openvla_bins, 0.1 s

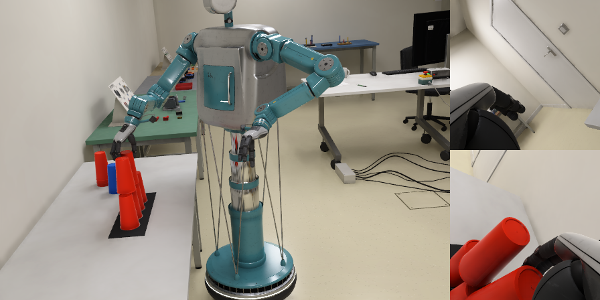R -400 31 1894, 8 95 31, -69 27 -68, 52, tips 15 12 125, 21 78 126, 4 78 125. L 77 39 1612, -12 98 -18, 36 21 91, 96, tips 15 12 123, 21 -106 124, 4 -106 125. Base. Camera 826, -7 -95 -30

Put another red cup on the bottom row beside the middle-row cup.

128 128 128 128 128 128 98 128 128 128 128 128 128 128 128 128 128 128 128 128 128 128 255 128 128 128 128 128 128 128 128 128 128 128 128
